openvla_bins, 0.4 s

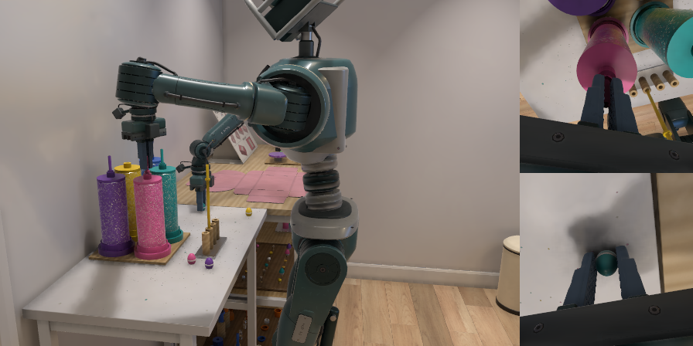R -209 119 1802, -1 97 25, 19 -24 95, 23. L -305 -24 1348, 0 97 25, 64 -19 74, 7. Base. Camera 587, 0 -97 -25

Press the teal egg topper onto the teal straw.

128 128 128 128 128 128 26 128 134 129 128 128 128 0 128 128 128
